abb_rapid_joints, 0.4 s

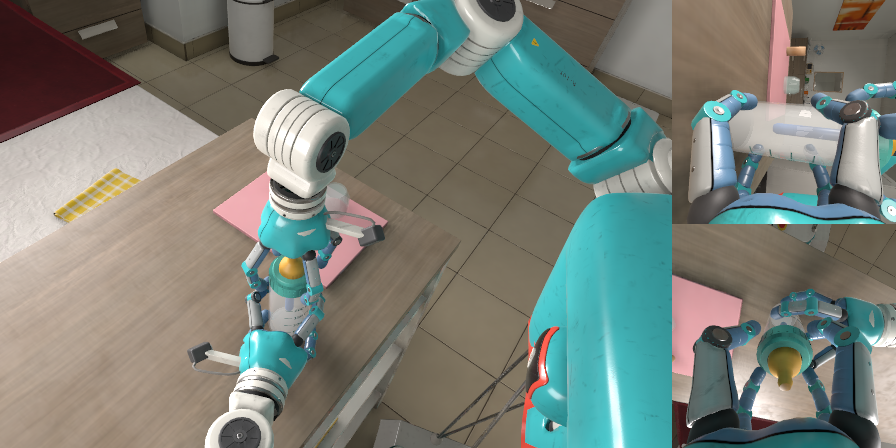R joints 121 35 -92 86 118 -81 23, 470 -26 129, 0 0 -100, 66 75 0, 69, tips 0 -41 123, 41 0 123, 0 41 123, -41 0 123. L joints 71 51 -76 108 -16 9 -47, 469 -23 52, 14 -97 -19, 71 -3 70, 76, tips 0 46 123, 45 0 123, 0 -43 123, -43 0 122. Torso joints 252. Base. Camera 354 313 611, 14 -67 -73, -94 -32 12
T_ROB_R: MoveAbsJ [121.5,34.6,-91.9,85.5,117.9,-80.7,23.0], vmax, fine, tool0;
T_ROB_R: g_MoveTo 68.9;
T_ROB_R: Set_thumb [0.0,-41.3,123.3];
T_ROB_R: Set_index [41.0,0.0,122.9];
T_ROB_R: Set_middle [0.0,40.9,122.7];
T_ROB_R: Set_ring [-40.8,0.0,123.0];
T_ROB_L: MoveAbsJ [71.2,50.6,-75.8,107.6,-16.3,8.9,-47.3], vmax, fine, tool0;
T_ROB_L: g_MoveTo 76.1;
T_ROB_L: Set_thumb [0.0,46.0,122.9];
T_ROB_L: Set_index [45.3,0.0,122.5];
T_ROB_L: Set_middle [0.0,-43.5,122.5];
T_ROB_L: Set_ring [-42.7,0.0,122.5];
Set_torso [251.5];
Set_base [0.0,0.0,0.0];

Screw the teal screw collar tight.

T_ROB_R: MoveAbsJ [117.4,34.7,-85.6,86.0,112.9,-84.8,-21.4], vmax, fine, tool0;
T_ROB_R: g_MoveTo 69.4;
T_ROB_R: Set_thumb [0.0,-41.7,123.3];
T_ROB_R: Set_index [41.6,0.0,123.0];
T_ROB_R: Set_middle [0.0,40.6,122.8];
T_ROB_R: Set_ring [-40.9,0.0,123.0];
T_ROB_L: MoveAbsJ [71.1,50.6,-75.7,107.6,-16.3,8.9,-47.4], vmax, fine, tool0;
T_ROB_L: g_MoveTo 61.1;
T_ROB_L: Set_thumb [1.0,32.0,121.0];
T_ROB_L: Set_index [11.3,-10.0,112.5];
T_ROB_L: Set_middle [10.0,-10.5,112.5];
T_ROB_L: Set_ring [-19.7,-10.0,117.4];
